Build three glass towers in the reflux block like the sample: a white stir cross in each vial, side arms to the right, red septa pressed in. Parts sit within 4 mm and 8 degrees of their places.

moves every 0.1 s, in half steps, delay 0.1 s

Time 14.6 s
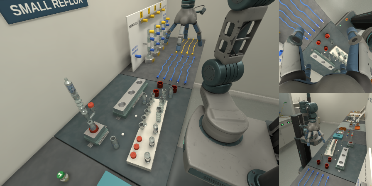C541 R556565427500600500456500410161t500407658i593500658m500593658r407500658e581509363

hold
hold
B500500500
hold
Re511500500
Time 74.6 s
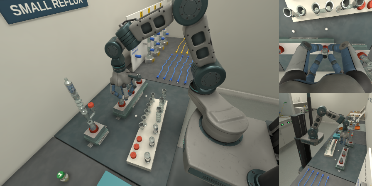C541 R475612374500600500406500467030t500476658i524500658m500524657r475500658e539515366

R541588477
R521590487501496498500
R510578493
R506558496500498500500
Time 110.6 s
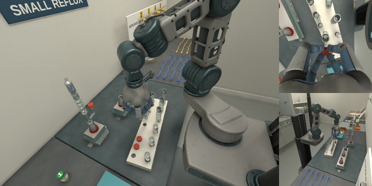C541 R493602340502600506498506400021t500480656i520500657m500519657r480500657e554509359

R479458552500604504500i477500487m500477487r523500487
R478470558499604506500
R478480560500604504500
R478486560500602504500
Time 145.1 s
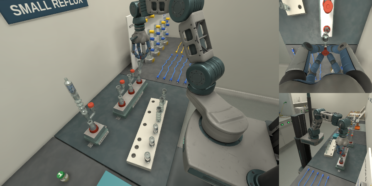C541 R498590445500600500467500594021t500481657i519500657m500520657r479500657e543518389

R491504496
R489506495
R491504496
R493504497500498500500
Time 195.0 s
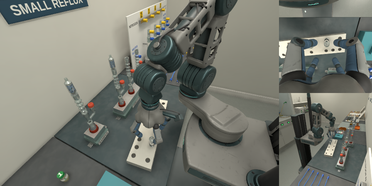C541 R505616320500600501405500468075t500453657i547500657m500547657r453500657e552509356

R497506497
R498504499
R502502501
hold
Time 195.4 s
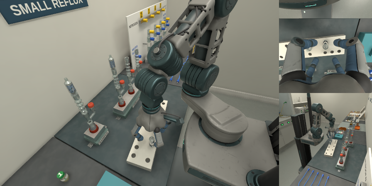C541 R506618319500600500405500467075t500453657i547500657m500547657r453500657e551509355

hold
R500500500
hold
hold
R498526499t500509500i491500500m500491500r509500500
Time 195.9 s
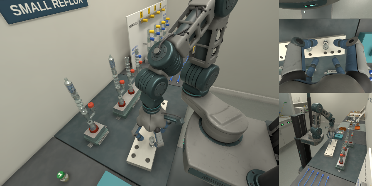C541 R506618320500600500405500468075t500453657i547500657m500547657r453500657e551509355

R497552501t500511500i488500500m500488500r512500500
R497570501t500511500i488500500m500488500r512500500
R500572500t500511500i488500500m500488500r512500500e459518464
R502556501t500511500i488500500m500488500r512500500e471518472
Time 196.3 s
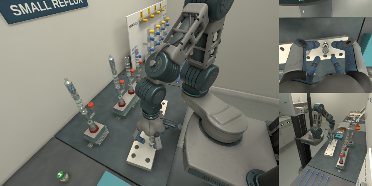C541 R505627320500600500405500468055t500464657i537500657m500537657r463500657e545511350

R502534501t500511500i488500500m500488500r512500500e483512484
R500514500t500512500i488500500m500488500r512500500
Rt500502500i498500499m500498499r502500499
Rt500504498i493500497m500493497r508500497
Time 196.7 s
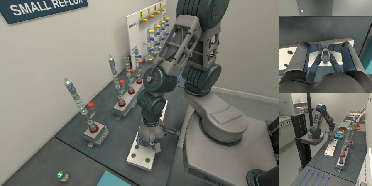C541 R505636320500600500405500468027t500477657i523500658m500523658r477500658e540514346

Rt500501500i495500500m500495500r505500500
Rt500499501i497500501m500497501r503500501
Rt500501500i499500499m500499499r502500499
Rt500505497i493500495m500493495r508500495
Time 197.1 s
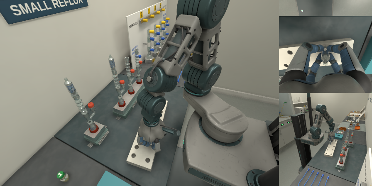C541 R505636320500600500405500468022t500479658i520500658m500520658r480500658e541513346

R500500500t500509495i487500492m500487492r513500492
R500488500
R499470502m500489495
R497442507
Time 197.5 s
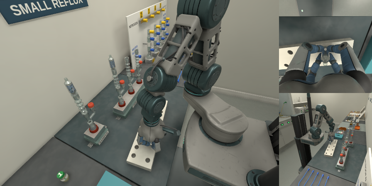C541 R505635320500600500405500468020t500481656i519500656m500519656r481500656e541513347

R495418517
R488404541
R482400566
R479404587
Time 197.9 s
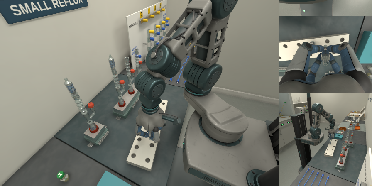C541 R504619324500600500405500467020t500481656i519500656m500519656r481500656e552510356

R478412598
R479416602
R480418605
R480420605
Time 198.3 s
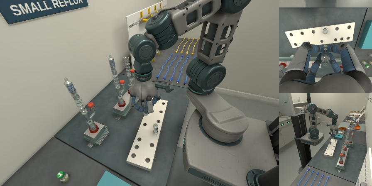C541 R500599344500600499405500467020t500481656i519500656m500519656r481500656e565509363

R478422604
R475422605
R473424606
R468424606
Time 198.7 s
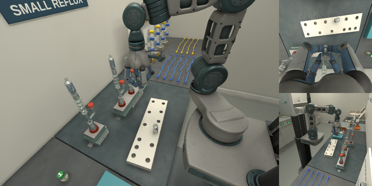C541 R495582366500600499405500467020t500481656i519500656m500519656r481500656e567509363

R464426606
R458432604
R454438598
R456450585
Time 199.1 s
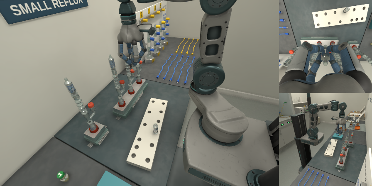C541 R488566389500600500405500468020t500481656i519500656m500519656r481500656e556510367

R460462574
R471474561
R475484546
R483494528
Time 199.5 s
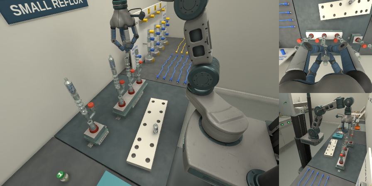C541 R480557405500600499405500467020t500481656i519500656m500519656r481500656e541514373

R489502515
hold
R499502502
R500504500m500489494r511501494
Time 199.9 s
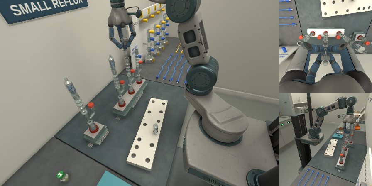C541 R478556409500600500405500468020t500481656i519500656m500519656r481500656e537515376

Rr511501494
R500502500r511501494
Ri489501495r511501495
hold
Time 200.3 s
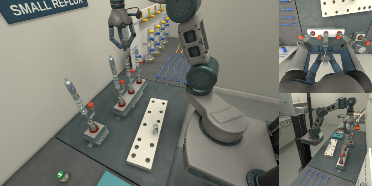C541 R478557409500600500405500468020t500481656i519500656m500519656r481500656e537515376

R500500500
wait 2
R501502498
R503506499
R504510500
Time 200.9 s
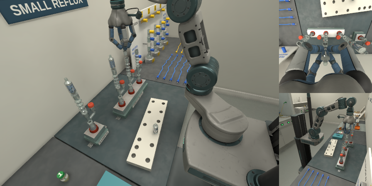C541 R478558409500600500405500467020t500481656i519500656m500519656r481500656e537515376

R504512500
R503510499
R501510498
R501512498i489501495m500489495r511501495
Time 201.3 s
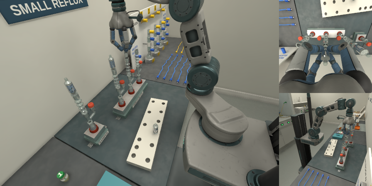C541 R478560409500600500405500468020t500481656i519500656m500519656r481500656e539515375

R502512501i489501495r511501495
R502510501i489501495r511501495
R500510500i489501495r511501495
R500512500i489501495r511501495
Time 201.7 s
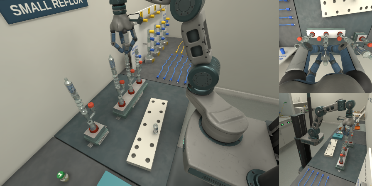C541 R479563408500600500405500468020t500481656i519500656m500519656r481500656e540515375

R499510497i489501495r511501495
R497510497i489501495r511501495
R496510494i489501495r511501495
R498510495i489501495r511501495
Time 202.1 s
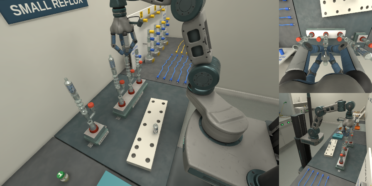C541 R478565408500600500405500468020t500481656i519500656m500519656r481500656e541514375

R499510497i489502494r511502495
R500510500i488502494r511502495
R500508500i489502495r511502495
Ri489502495r511502495
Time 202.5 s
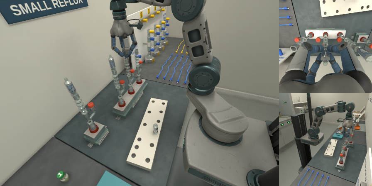C541 R478567407500600500405500468020t500481656i519500656m500519656r481500656e541514375

Ri489502495r511502495
Ri489502495r511502495
Rt500506497i489502495r511502495
Rt500503499i495501498m500495498r505501498
R500502500t500499500i501500500m500501500r499500500
Rt500498500i502500500m500502500r498500500
Rt500496500i504500500m500504500r496500500
Rt500487500i513500500m500513500r487500500
Rt500475501i525500501m500525501r475500501
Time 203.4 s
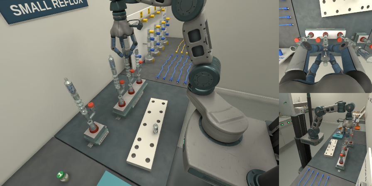C541 R478568407500600500405500468027t500477656i523500656m500522656r478500656e541514375

R500500500t500479501
hold
hold
hold
